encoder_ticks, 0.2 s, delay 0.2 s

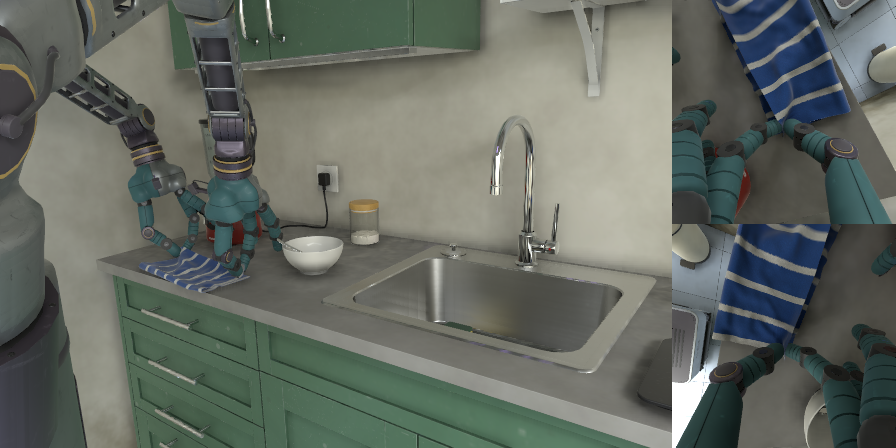R joints -34 69 -4 75 -13 32 26, 735 316 949, 16 22 -96, 94 25 21, 0, tips 0 -14 232, 37 125 232, 0 12 236, -37 124 232. L joints 42 55 17 60 -18 61 -59, 755 581 950, 8 -26 -96, -83 52 -21, 0, tips 0 14 232, 37 -124 232, 0 -13 236, -37 -142 225. Torso joints 197. Camera -82 -665 1332, 75 62 -23, 63 -78 -4
1667,2833,2001,2904,1897,2417,2340,0,0,-14,232,37,125,232,0,12,236,-37,124,232,2524,2670,2241,2731,1845,2738,1380,0,0,14,232,37,-124,232,0,-13,236,-37,-142,225,197

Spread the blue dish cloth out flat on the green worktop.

1668,2837,2000,2903,1897,2412,2340,0,0,11,221,37,124,232,0,-26,216,-37,125,232,2521,2675,2239,2727,1840,2736,1374,0,0,-11,220,37,-124,232,0,25,216,-37,-142,224,197
